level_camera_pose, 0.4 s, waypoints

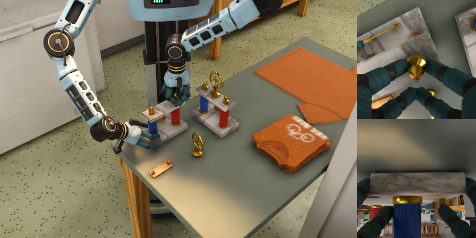R -112 954 963, 60 62 51, -64 0 77, 91, tips 19 -52 130, 19 55 130, -19 34 132, -19 -35 132. L -6 830 1017, 0 100 0, 96 0 26, 15, tips 18 15 130, 19 -16 130, -19 -6 130, -19 4 130. Base. Camera 985, 0 67 74, 100 0 0
R472739491560562551436500577091t500500500i500500500m500500500r500500500 L498708504500600500596500526015t500500500i500500500m500500500r500500500 B500500500

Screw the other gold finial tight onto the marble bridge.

R472739491560562551436500577077t499505501i500491502m500512500r500490500 L498707504500600500598500519026t500508500i500492500m500490500r500510500
